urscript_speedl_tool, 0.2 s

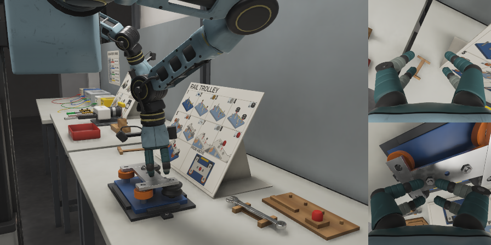R -63 288 776, 9 100 1, -12 0 99, 16, tips 19 -16 109, 19 16 109, -19 15 109, -19 -16 109. L -126 128 1228, 30 88 36, 77 0 -64, 56, tips 19 36 131, 19 -36 131, -19 -36 131, -19 36 131. Base. Camera 353, 0 19 98, 100 0 0

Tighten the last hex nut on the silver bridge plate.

speedl(in_tool([0.007, 0.033, 0.003, -0.14, 0.00, -1.66]), a=5) # right
rq_move(218) # right
set_thumb([0.000, 0.000, 0.000]) # right
set_index([0.000, 0.000, 0.000]) # right
set_middle([0.000, 0.000, 0.000]) # right
set_ring([0.000, 0.000, 0.000]) # right
speedl(in_tool([0.000, 0.000, 0.000, 0.00, 0.00, 0.00]), a=5) # left
rq_move(127) # left
set_thumb([0.000, 0.000, 0.000]) # left
set_index([0.000, 0.000, 0.000]) # left
set_middle([0.000, 0.000, 0.000]) # left
set_ring([0.000, 0.000, 0.000]) # left
set_base([0.000, 0.000, 0.00])
